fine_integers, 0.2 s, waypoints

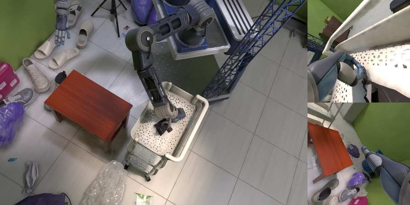R 830 -98 633, 2 10 -99, 36 93 10, 27, tips 47 87 62, 22 122 80, 4 131 84, -15 119 85. L 359 520 619, 0 0 -100, 100 6 0, 0, tips 14 -33 91, 16 -43 92, 6 -37 54, -8 -36 48. Camera 794 878 1842, -25 -35 -90, -95 28 16
83005,-9823,63306,5676,30812,1650,2667,4670,8706,6202,2226,12203,7985,373,13063,8388,-1480,11893,8545,35876,52005,61865,-21557,-22835,55,0,1425,-3301,9100,1591,-4334,9177,551,-3745,5400,-840,-3558,4839

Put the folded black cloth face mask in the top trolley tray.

83006,-9820,63303,5683,30811,1653,2645,4674,8705,6198,2223,12229,7996,372,13026,8460,-1522,12136,8200,35841,52019,61695,-21563,-22830,58,0,1524,-3798,8845,1676,-3869,8923,550,-3748,5392,-835,-3480,4905
